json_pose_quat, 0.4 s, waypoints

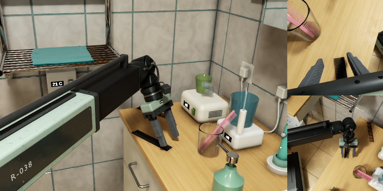R 774 -99 39, -6 -44 -90, -98 21 -4, 62. Camera -60 -388 584, 83 39 -41, 43 -90 3
{"arm": {"position": [0.774, -0.099, 0.039], "rotation": [0.163, 0.606, -0.762, 0.159], "gripper": 0.062}}

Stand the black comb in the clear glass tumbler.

{"arm": {"position": [0.775, -0.073, 0.022], "rotation": [0.105, 0.588, -0.798, 0.078]}}
